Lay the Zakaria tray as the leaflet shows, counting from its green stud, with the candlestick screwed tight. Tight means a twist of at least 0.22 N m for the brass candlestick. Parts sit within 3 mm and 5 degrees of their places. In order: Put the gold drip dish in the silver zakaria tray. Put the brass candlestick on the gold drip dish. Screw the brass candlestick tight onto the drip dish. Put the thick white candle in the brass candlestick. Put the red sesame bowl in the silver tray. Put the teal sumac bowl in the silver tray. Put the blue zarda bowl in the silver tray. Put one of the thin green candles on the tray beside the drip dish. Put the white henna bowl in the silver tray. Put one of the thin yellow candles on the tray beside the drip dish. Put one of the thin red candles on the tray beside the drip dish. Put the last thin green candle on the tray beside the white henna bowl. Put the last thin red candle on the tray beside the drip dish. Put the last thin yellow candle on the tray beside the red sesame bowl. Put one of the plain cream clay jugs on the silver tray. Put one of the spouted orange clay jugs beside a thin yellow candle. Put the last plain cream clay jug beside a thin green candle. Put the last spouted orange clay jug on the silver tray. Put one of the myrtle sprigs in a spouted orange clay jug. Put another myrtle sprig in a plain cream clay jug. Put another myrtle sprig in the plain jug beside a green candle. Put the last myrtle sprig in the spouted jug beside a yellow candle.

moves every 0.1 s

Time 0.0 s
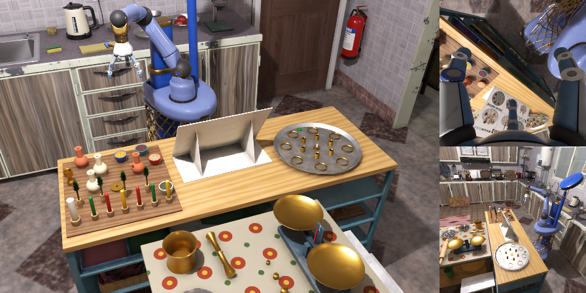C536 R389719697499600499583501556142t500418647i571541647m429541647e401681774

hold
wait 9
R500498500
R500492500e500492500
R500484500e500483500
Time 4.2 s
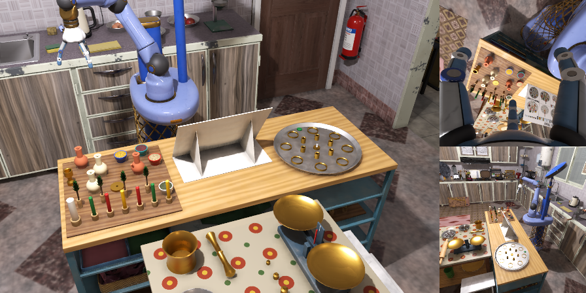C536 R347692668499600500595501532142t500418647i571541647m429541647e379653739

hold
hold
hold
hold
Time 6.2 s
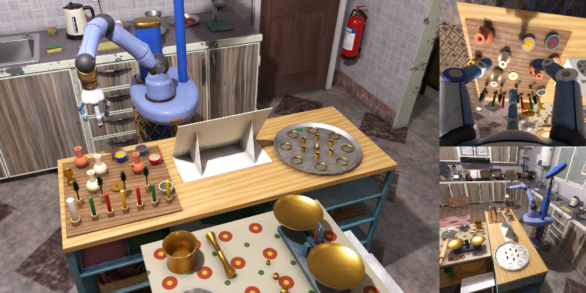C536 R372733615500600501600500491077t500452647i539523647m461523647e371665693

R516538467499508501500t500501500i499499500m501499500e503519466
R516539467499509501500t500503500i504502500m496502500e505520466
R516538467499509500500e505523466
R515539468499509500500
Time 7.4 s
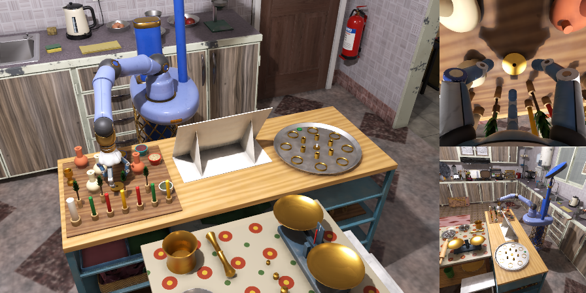C536 R389781577500600500590500457073t500455646i539522646m461522646e382699655

R500506499
R500502500500500500500
hold
hold
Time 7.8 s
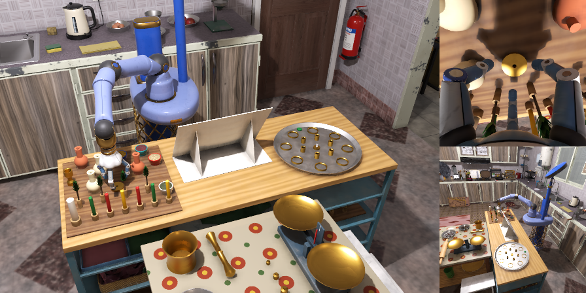C536 R389783577500600500590500457073t500455646i539522646m461522646e382700655

hold
hold
hold
R499499500
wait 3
R500501500t500505500i496498500m504498500
R500503501
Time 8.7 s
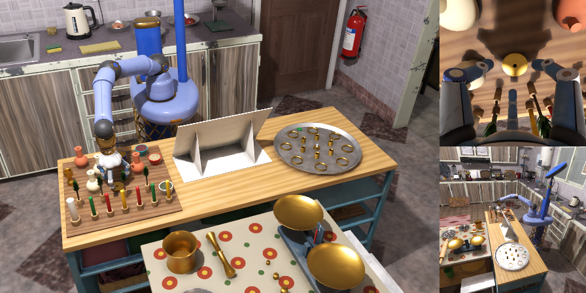C536 R389783577500600500590500457072t500456646i538522646m462522646e382700655

R500505502500501500500i496498500
R500505502t500506499i492495499m508495499
R500505502t500501500i499499500m501499500
R500506501t500506499i493496499m507496499
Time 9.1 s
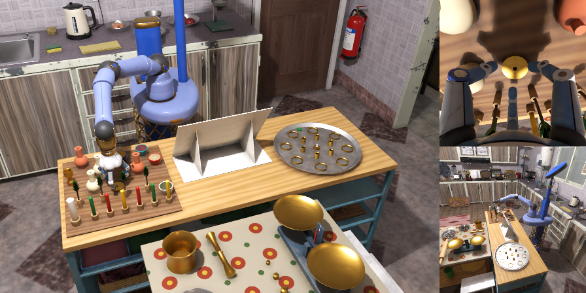C536 R389785577500600500590500456058t500462646i532518646m468518646e381700655

R499506500t500498501i503501501m498502501
R500505500
R500505500i504502501m496502501
R500505500t500499500
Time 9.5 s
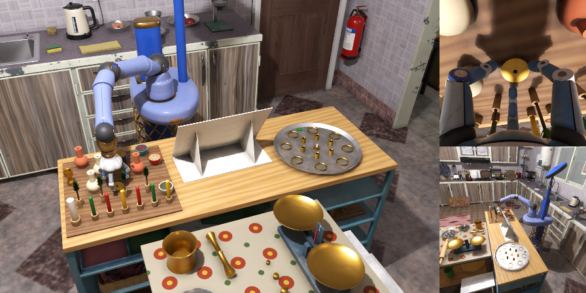C536 R389787577500600500590500456062t500461647i534519647m467519647e381701655

R500506500
R500506500
R500505500
R500505500
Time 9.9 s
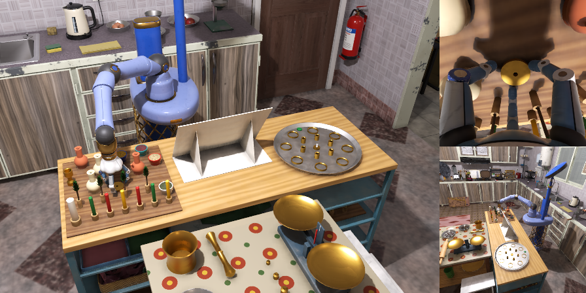C536 R389790577500600500590500456062t500461647i534519647m466519647e381703654

R500505500
R500506500
R500499500
hold
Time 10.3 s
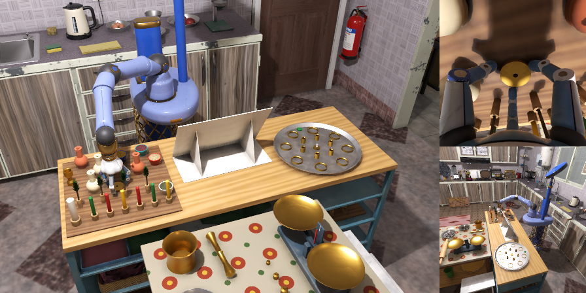C536 R389791577500600500590500456063t500461647i534520647m466519646e381703654

hold
R500500501
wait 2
R499502500t500505500i495498500m505498500
R499503500
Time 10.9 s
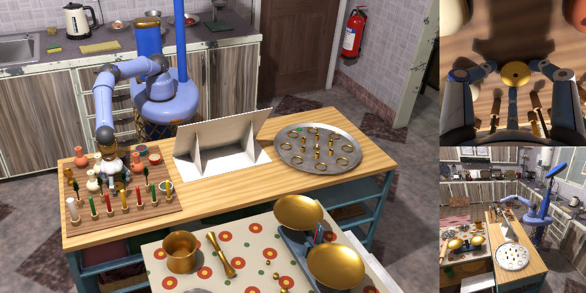C536 R389791577500600500590500456062t500462647i534519647m466520647e381703654

Rt500505500i495497500m504497500
R500503501t500505500i495497500m504497500
Rt500505500i496497500m504497500
Rt500505500i495497500
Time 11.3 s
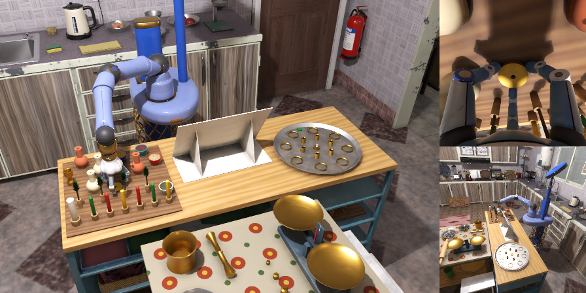C536 R389791577500600499590500456053t500468647i529517647m467519647e380703654

Rt500501500i499500500m504497500
Rt500503499i496497499m504497499
Rt500507497i490494496m510494497
Rt500512496i485491494m515491495
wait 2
R501496501
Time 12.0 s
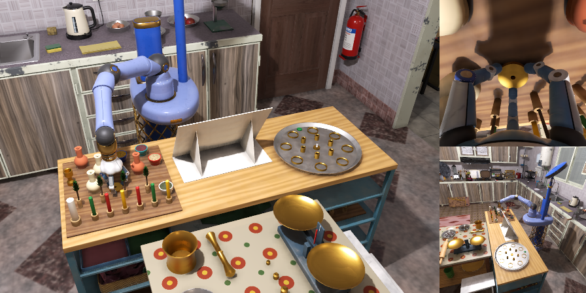C536 R389791577500600500590500456049t500470646i527516646m469519646e380703654

R501488501
R501476501
R501467503
R503459507501499500500
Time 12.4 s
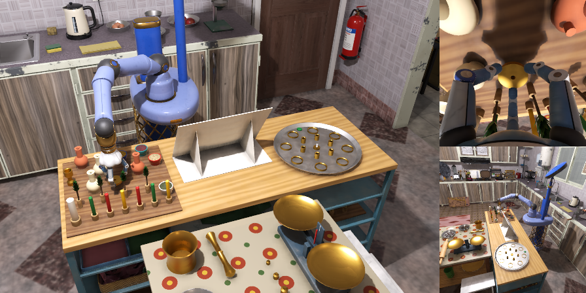C536 R389780578500600500590500456049t500470646i527516646m469519646e380698656

R506455512501498500500
R510456520
R513461527500498500500
R516465533e499461527
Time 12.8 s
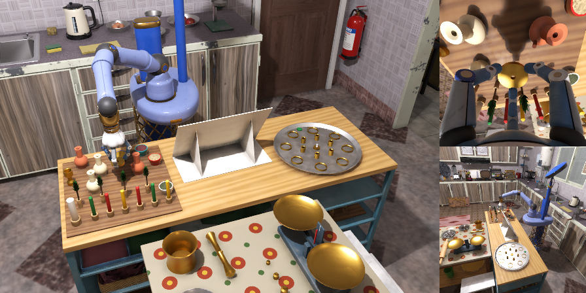C536 R394762588499600499591500459049t500470646i527516646m469519646e379684664

R519469537501498499500
R520473539
R519476539501498499500
R520478540501498500500
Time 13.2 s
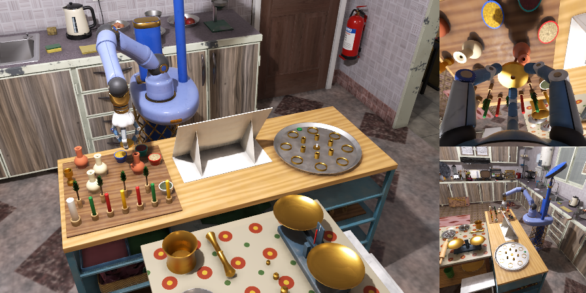C536 R403751604500600499592500461049t500470646i527516646m469519646e379669678

R520481539
R517486532502499499500
R512491524
R506496513501499499500
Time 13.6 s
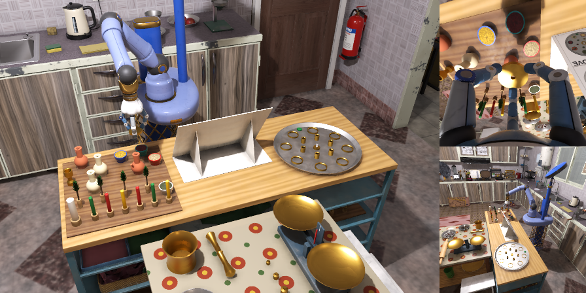C536 R409746617500600500593500462049t500470646i527515646m469519646e382659688

R502499505
hold
hold
R500499500 B500501500
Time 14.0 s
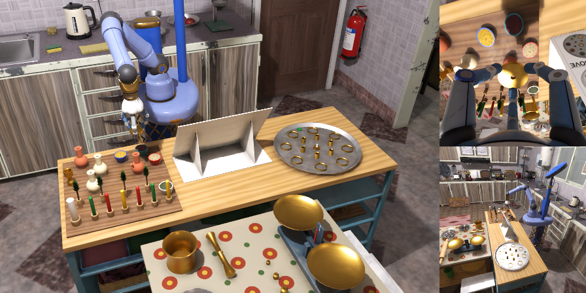C536 R410746617500600500593500463049t500470646i527515646m469519646e382659689

B500505500
B500510500
B500515500
B500521500
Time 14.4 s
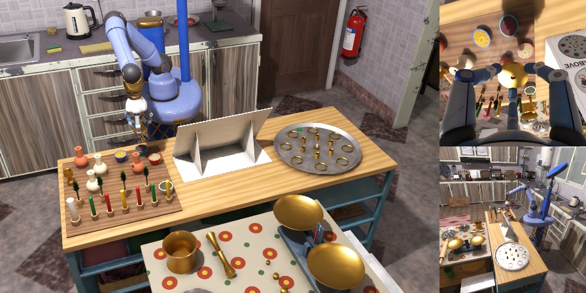C536 R414746619500600501593500463049t500470646i527515646m469519646e386659691

B500526499
Ri487493495m513490496 B500530499
B500535500
B500540500
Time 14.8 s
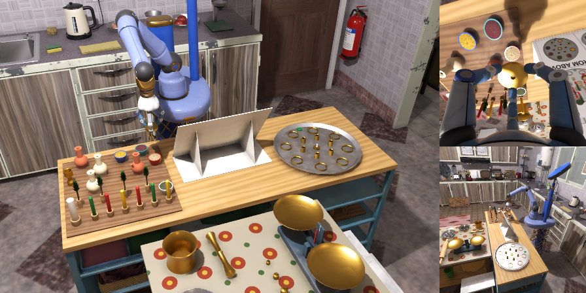C536 R427746623500600501593500463049t500470646i526516646m468518646e398659695

B500543499
B500547499
B500550500
B500553500
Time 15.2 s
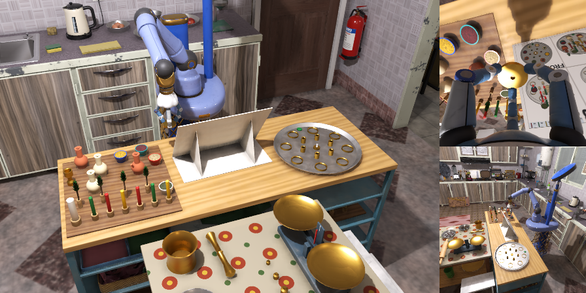C536 R447746630500600501593500463049t500470646i526516646m468518646e417659701

B500555499
B500557499
B500558499
B500560499
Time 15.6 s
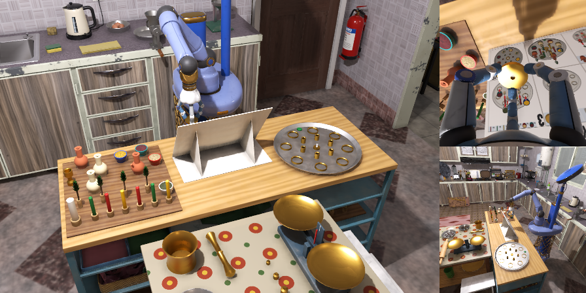C536 R470746638500600500593500462049t500470646i526516646m468518646e440659709

Rt500511496i488492496m514492496 B500559499
B500560500
B499559500
B499557499
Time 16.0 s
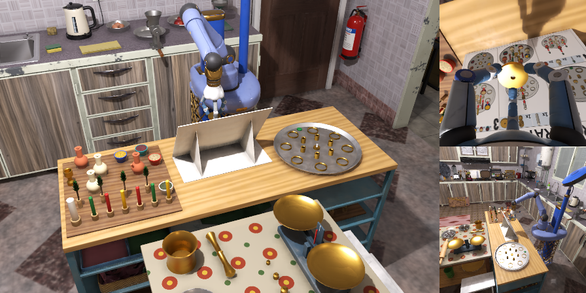C536 R495746646500600500593500462049t500470646i526516646m468518646e465659717

B500555499
B500554499
B500551500
B500549500
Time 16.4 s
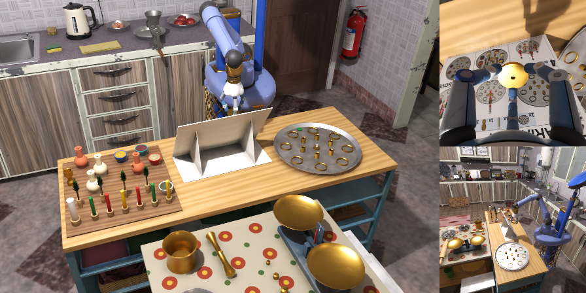C536 R516746653500600500592500462049t500470646i527516646m468519646e486659725

B500545499
B500540499
B500537500
B500533500
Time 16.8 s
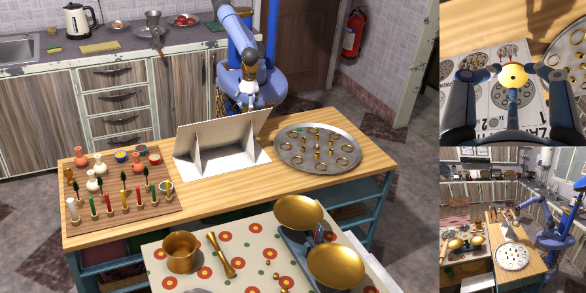C536 R532746658500600500592500462049t500470646i527516646m468519646e504659730

B500527500
B500523499
B500517499
B500512500
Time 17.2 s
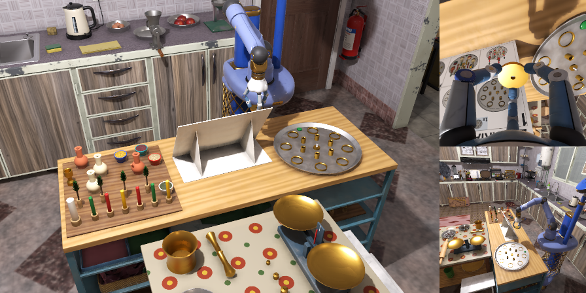C536 R541745661500600500592500462049t500470646i527516646m468519646e513659734

B500507500
hold
hold
hold
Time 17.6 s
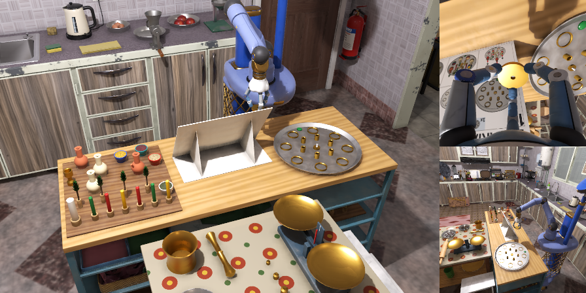C536 R541746662500600500592500462049t500470646i527516646m468519646e515659734

R506496499
R514494497500499500500
R525496495
R534500493500499500500
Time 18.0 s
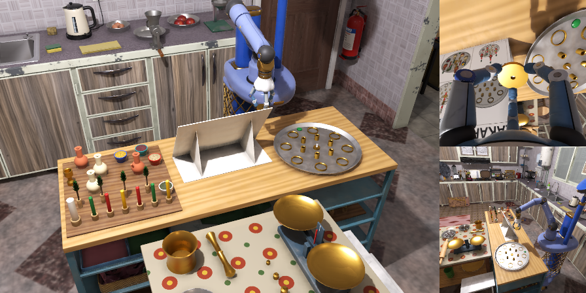C536 R549744660500600501593500462049t500470646i527516646m468519646e517659732

R544504491500498500500
R549508490500498500500
R551510490500498500500
R550512490499498500500
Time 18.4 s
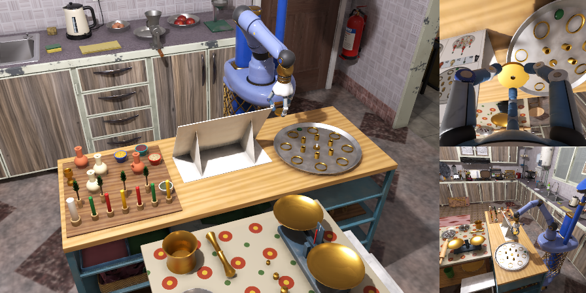C536 R570748655499600501594501465049t500470646i526515646m469519646e525662721

R547518491499497499500
R545525491499497499500e524515473
R543529491
R542531492499498500500
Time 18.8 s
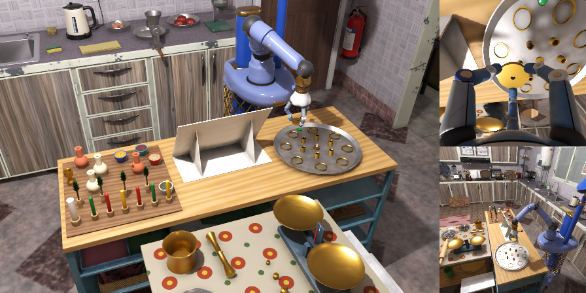C536 R590759651500600501595500468048t500470646i526515646m469519646e535669708

R541532492499497500500i487493495m513490496
R539532492e522531473
R538533492499498499500e520534475
R533533493499498499500e517535478
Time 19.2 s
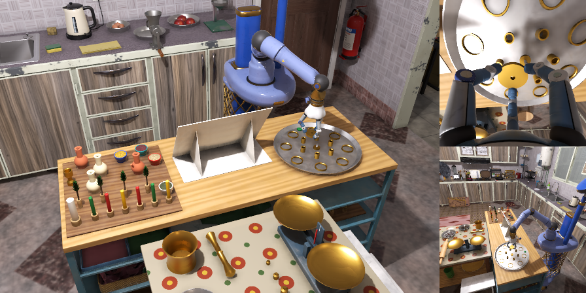C536 R607773648500600501596501472048t500470646i526516646m468518646e546682696

R523529495e512529484
R512524497
R504515499
R501507500
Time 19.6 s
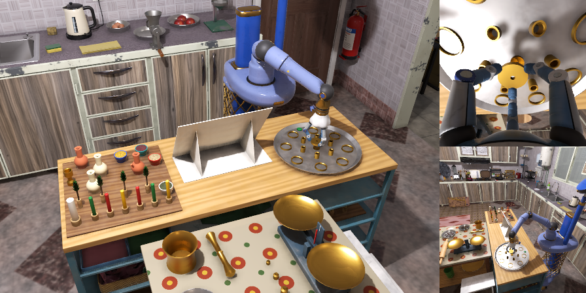C536 R612782647500600500596500472048t500470646i526516646m468518646e550692691

hold
hold
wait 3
R500500500500499500500
R500500501
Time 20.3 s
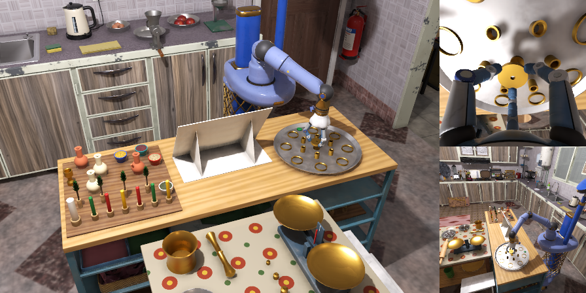C536 R612782647500600500596500473048t500470646i526516646m468518646e550692691

R503498505
R505497509
R504499508i488493496m515491496
R502501503
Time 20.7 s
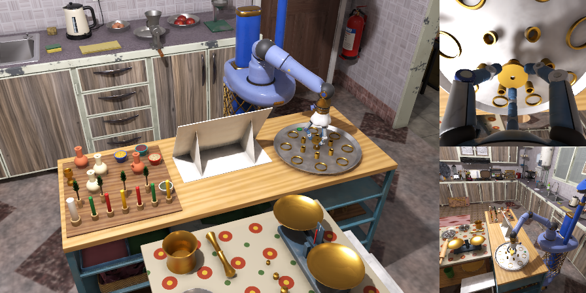C536 R613782649500600500596500473048t500470646i526516646m468518646e550691692

hold
hold
R500500501
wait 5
R501500500
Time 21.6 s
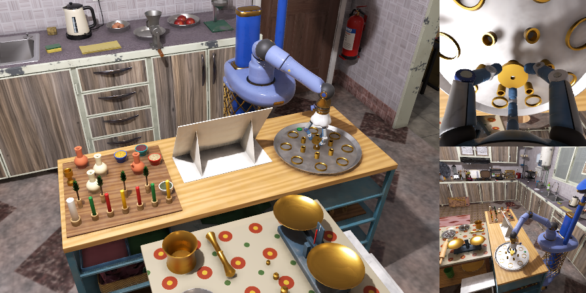C536 R613782649500600500596500473048t500470646i526516646m468518646e550691692

hold
R501500501499500500500
R500499501
hold
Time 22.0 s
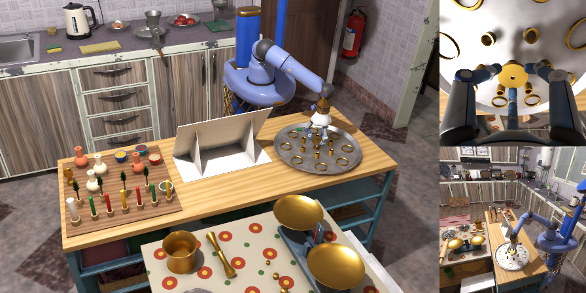C536 R614782650500600499596500473048t500470646i526516646m468518646e550691692

hold
R500502500
R499504500499500499500
R499506500
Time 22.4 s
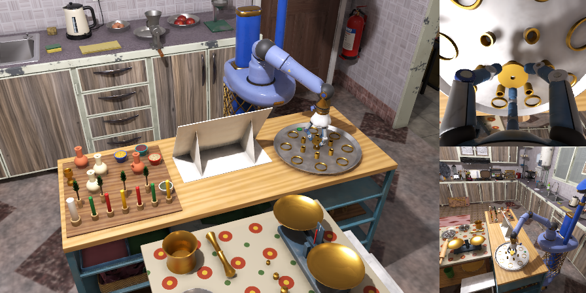C536 R613784650501600498596499473048t500470646i526516646m468518646e550691692

R499505500
R500505500t499511496i489493496m515490495
R500505500
R500505500
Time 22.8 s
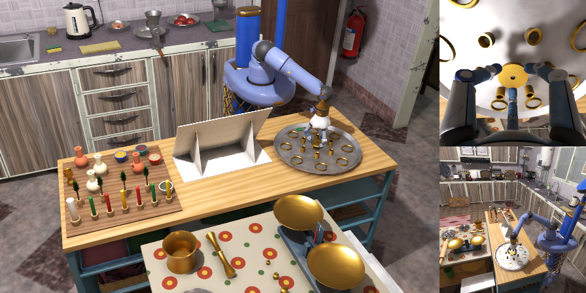C536 R613786649501600498596499473048t500470646i526515646m468518646e550692691

R500505500
R500505500
R500505500
R500505500
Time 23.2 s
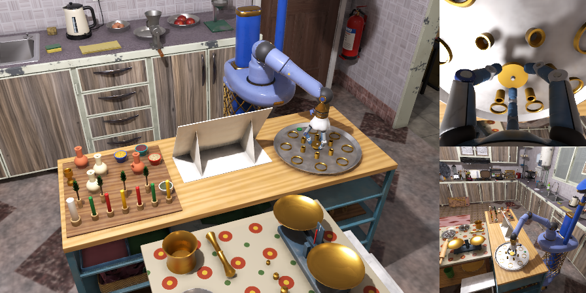C536 R613788649501600498596499473048t500470646i526515646m468518646e550693691

R500505500
R500505500
R500505500
R500504500
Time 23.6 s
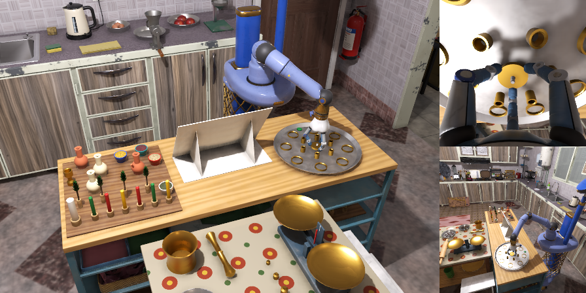C536 R613790649501600498596499473048t500470646i526515646m468518646e551694690

R500499500
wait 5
Rt499508498i492495498m511493497
R500499501t500503499i497498499m504498499
Rt500499500i501500500m499500500
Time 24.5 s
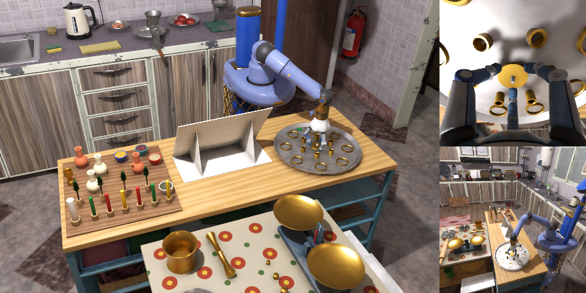C536 R613790649501600498596499473050t500470646i527515646m468519646e550694690

R500498500t500499500i501501500m499500500
Rt500498500i501501500m499501500
R500497500t500498500i502501500m498501500
R499493501t500493500i506503500m495503500
